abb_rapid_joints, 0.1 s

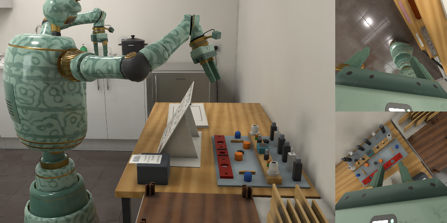R joints 110 79 -79 95 117 -135 -59, 451 -581 366, 21 -41 -89, -90 -44 -1, 39. L joints 146 60 -116 115 157 -119 91, 393 295 369, 1 0 -100, 0 -100 0, 110. Torso joints 328. Base. Camera -387 -1513 609, 54 79 -28, 83 -56 -2
T_ROB_R: MoveAbsJ [110.4,79.5,-78.7,94.9,116.9,-135.0,-59.0], vmax, fine, tool0;
T_ROB_R: g_MoveTo 38.9;
T_ROB_L: MoveAbsJ [145.9,60.3,-115.8,115.2,157.5,-118.5,91.1], vmax, fine, tool0;
T_ROB_L: g_MoveTo 110.0;
Set_torso [327.8];
Set_base [0.0,0.0,0.0];

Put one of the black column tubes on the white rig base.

T_ROB_R: MoveAbsJ [110.4,79.3,-78.7,94.9,116.8,-135.0,-59.0], vmax, fine, tool0;
T_ROB_L: MoveAbsJ [145.8,60.3,-115.9,115.0,157.4,-118.6,91.0], vmax, fine, tool0;
Set_base [-11.8,-39.9,5.1];
